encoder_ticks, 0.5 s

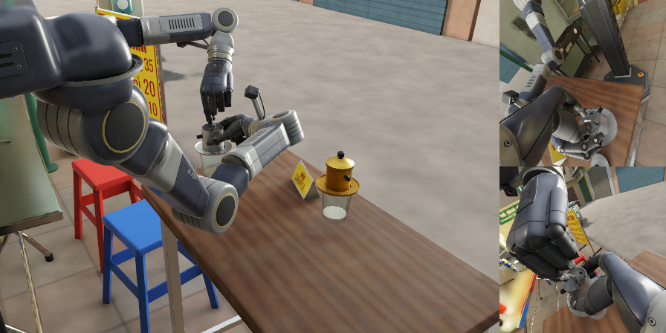R joints -13 44 -4 48 69 -75 -9, 530 133 937, -55 69 -47, 78 63 0, 49, tips 16 15 124, 24 79 126, 7 79 126, -10 43 56, -22 42 51. L joints 21 84 -81 46 113 -106 -110, 525 137 987, 0 0 -100, 76 66 0, 5, tips 15 -31 124, 16 -58 125, 6 -45 64, -10 -42 57, -22 -41 52. Torso joints 601. Base. Camera -131 -725 1437, 59 65 -48, 74 -67 0
1900,2548,2007,2598,2832,1198,1942,49,16,15,124,24,79,126,7,79,126,-10,43,56,-22,42,51,2292,2998,1123,2568,3339,840,798,5,15,-31,124,16,-58,125,6,-45,64,-10,-42,57,-22,-41,52,601,0,0,2048

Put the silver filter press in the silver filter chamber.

1901,2548,2007,2594,2830,1198,1940,34,16,39,119,22,66,124,6,67,123,-10,43,55,-21,41,52,2562,2959,1099,2960,3242,1273,1514,7,16,-30,124,15,-62,125,7,-43,72,-10,-41,63,-21,-39,59,601,0,0,2048
